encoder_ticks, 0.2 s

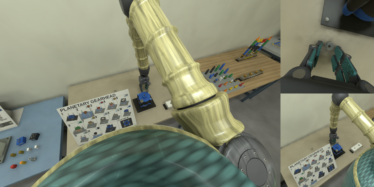R joints 116 -5 -12 103 -140 21 -34, 692 -289 22, -4 0 -100, 8 100 0, 38. Torso joints 802. Base. Head -21 53. Camera 119 -28 792, 55 -22 -80, -37 -93 0
3372,1990,1910,3219,450,2286,1656,38,802,0,0,2048,1804,2656

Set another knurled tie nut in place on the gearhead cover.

3373,1990,1910,3221,450,2285,1656,0,802,0,0,2048,1804,2656
